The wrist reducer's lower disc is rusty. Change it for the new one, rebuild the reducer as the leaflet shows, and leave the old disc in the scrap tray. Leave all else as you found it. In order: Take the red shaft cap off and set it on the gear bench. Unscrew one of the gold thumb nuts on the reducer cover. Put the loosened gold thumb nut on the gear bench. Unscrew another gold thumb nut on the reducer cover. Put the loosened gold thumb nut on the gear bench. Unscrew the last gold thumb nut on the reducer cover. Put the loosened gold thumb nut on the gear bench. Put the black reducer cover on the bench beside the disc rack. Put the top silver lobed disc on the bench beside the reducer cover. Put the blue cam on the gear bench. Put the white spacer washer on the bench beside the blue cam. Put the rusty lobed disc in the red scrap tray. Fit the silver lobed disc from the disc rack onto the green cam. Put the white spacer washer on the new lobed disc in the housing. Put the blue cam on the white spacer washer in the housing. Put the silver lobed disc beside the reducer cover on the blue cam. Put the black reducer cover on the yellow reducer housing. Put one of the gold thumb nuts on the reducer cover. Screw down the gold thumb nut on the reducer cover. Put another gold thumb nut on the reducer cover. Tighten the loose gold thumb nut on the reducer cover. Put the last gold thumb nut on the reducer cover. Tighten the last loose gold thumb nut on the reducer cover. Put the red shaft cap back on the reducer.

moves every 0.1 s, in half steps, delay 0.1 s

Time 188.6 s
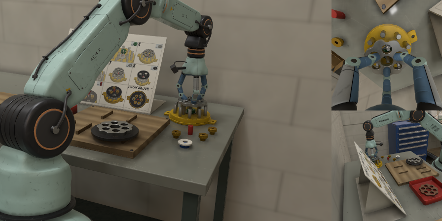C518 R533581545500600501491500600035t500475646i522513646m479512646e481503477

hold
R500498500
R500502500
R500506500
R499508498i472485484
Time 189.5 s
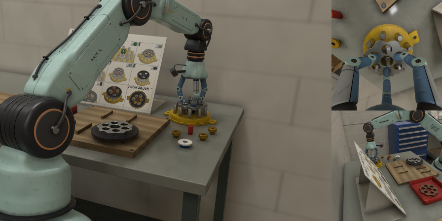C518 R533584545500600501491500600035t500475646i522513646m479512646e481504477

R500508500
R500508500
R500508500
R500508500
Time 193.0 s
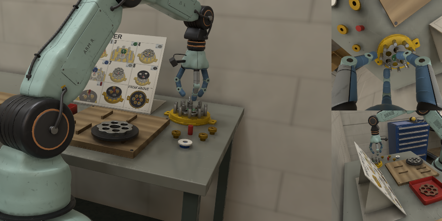C518 R531575525501600501491499600050t500467646i528517646m472516646e473488464

R487528391
R485526391
R486526393
R487526395
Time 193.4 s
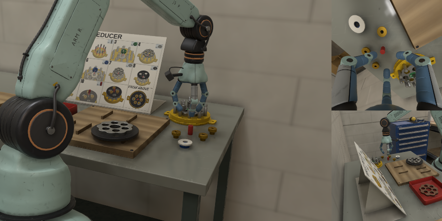C518 R528580504501600501491499600050t500467646i528517646m472516646e466480452

R488524407
R490520426
R493516450498500501500
R498514471
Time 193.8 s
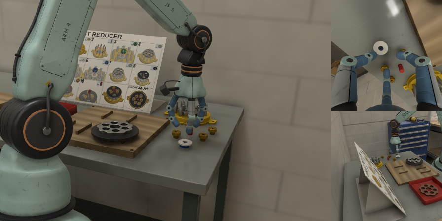C518 R525586485500600501491499600050t500467646i528517646m472516646e463476446

R499510490
hold
R500500500
hold
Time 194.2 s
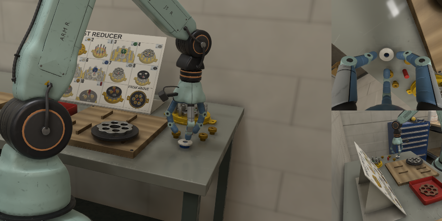C518 R525587483500600501491499600050t500467646i528517646m472516646e463476446

R500502500
R500516500
R500530500
R500534500
R500528500t500505500i496497500m504498500
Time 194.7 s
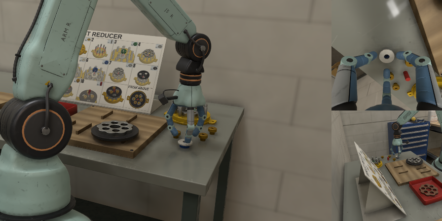C518 R525591483500600500491500600050t500467646i528517646m472516646e465478448

R500518500t500510500i492495500
Rt500506501i495497501
Rt500504500i497498500m503498500
R500500500t500501499m502499499
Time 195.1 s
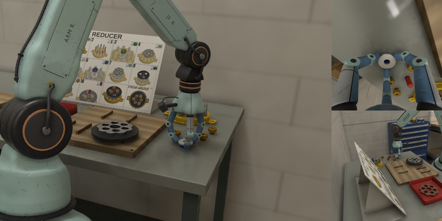C518 R525594483500600501491499600040t500473647i524514647m475515646e466478449

Rt500505498i494496497m506496498
Rt500508497i490494496m509495497
R500496500t500506498i493495497m507496498
R501480502
R500462508
R502456529
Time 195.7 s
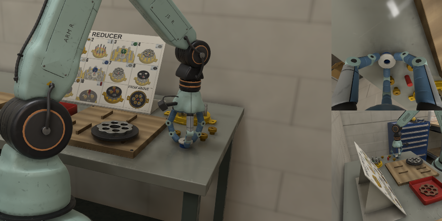C518 R525591484500600501491499600038t500474646i523513646m476514646e464477448

R506460553
R510468574
R511472591
R511474597
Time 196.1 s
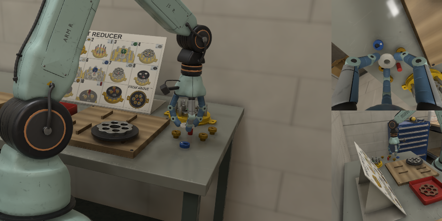C518 R527583496500600500491500600038t500474646i523513646m476514646e466479452

R511474597t500507498i491495497m508495497
R510474595t500508497i490494496m509495496
R511472597m510495496
R511472597
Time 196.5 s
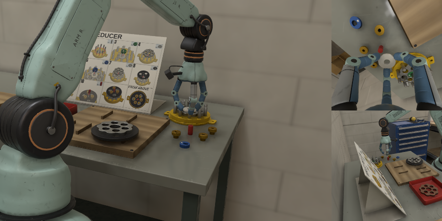C518 R529577517500600500491500600038t500474646i523513646m476514646e472486461

R510474595
R510478587
R510482579
R506498561
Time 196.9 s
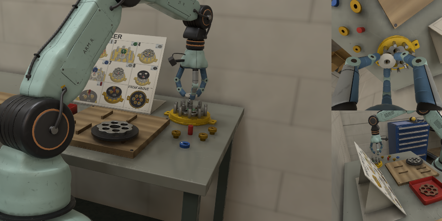C518 R532571537500600500491500600038t500474646i523513646m477514646e478497472

R504516541
R502524520
R502524506t500505498i493495497m505496498
R500514500
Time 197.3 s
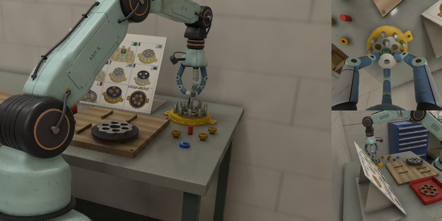C518 R532575545500600500491500600038t500474646i523513646m476514646e480502476

hold
Rm506497498
hold
R500502500
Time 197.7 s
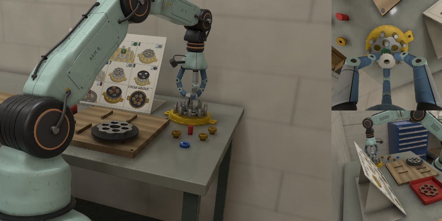C518 R532576545500600501491499600038t500474646i523513646m476514646e480502476

R500506500
R500512500
R500516500
R500520500
